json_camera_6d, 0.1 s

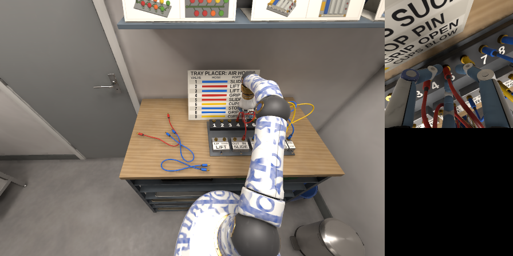R 320 -64 917, 19 68 71, 57 51 -65, 28, tips 0 -22 146, 19 11 146, -19 11 146. Base. Head 0 50. Camera 735, 0 -64 -77
{"arm": {"position": [0.320, -0.064, 0.917], "rotation": [0.802, -0.524, 0.286, 0.565, 0.513, -0.646], "gripper": 0.028, "thumb": [0.000, -0.022, 0.146], "index": [0.019, 0.011, 0.146], "middle": [-0.019, 0.011, 0.146]}, "base": [0.000, 0.000, 0.000], "head": [0.000, 0.873]}

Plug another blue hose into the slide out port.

{"arm": {"position": [0.320, -0.071, 0.909], "rotation": [0.802, -0.524, 0.285, 0.565, 0.513, -0.646], "gripper": 0.027, "thumb": [0.000, -0.022, 0.147], "index": [0.018, 0.011, 0.147], "middle": [-0.019, 0.011, 0.146]}, "base": [0.000, 0.000, 0.000], "head": [0.000, 0.873]}
